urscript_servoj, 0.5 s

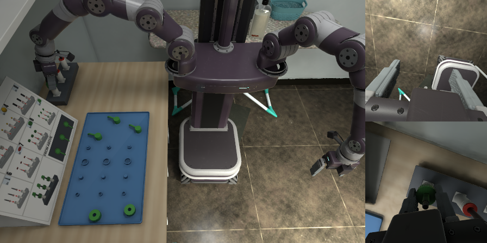R joints 88 41 17 68 12 41 -39, 113 -743 896, 14 -24 -96, -85 -53 0, 34. L joints 26 39 30 80 1 31 -27, 450 372 777, 0 0 -100, 0 -100 0, 94. Torso joints 646. Base. Camera 839 -182 1633, -59 0 -81, -1 100 1
servoj([1.5405, 0.7126, 0.2945, 1.1889, 0.2173, 0.7077, -0.6775]) # right
rq_move(162) # right
servoj([0.4541, 0.6837, 0.5274, 1.3964, 0.0118, 0.5330, -0.4642]) # left
rq_move(0) # left
set_torso([0.646])
set_base([0.000, 0.000, 0.0000])

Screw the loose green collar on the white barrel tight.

servoj([1.4419, 0.7042, 0.2932, 1.2094, -0.1558, 0.6761, 0.5079]) # right
rq_move(180) # right
set_base([0.000, 0.000, 0.0004])
